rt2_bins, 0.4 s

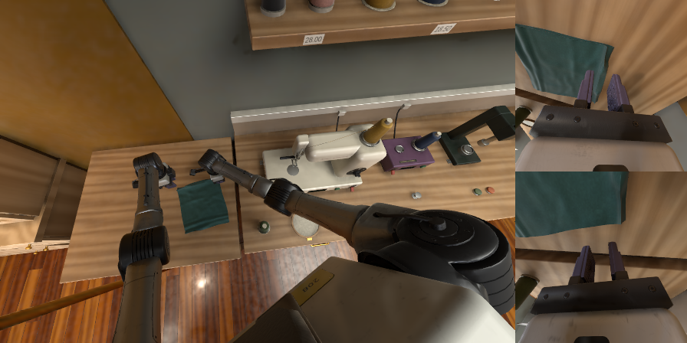R 541 -32 77, -8 2 -100, 96 -27 -8, 25. L 631 166 119, -11 3 -99, 96 -27 -11, 25. Base. Head -34 69. Camera 206 -31 879, 30 -20 -93, -56 -83 0

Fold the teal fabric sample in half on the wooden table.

0 151 143 154 128 123 128 187 128 128 129 127 120 128 187 128 128 128 128 128
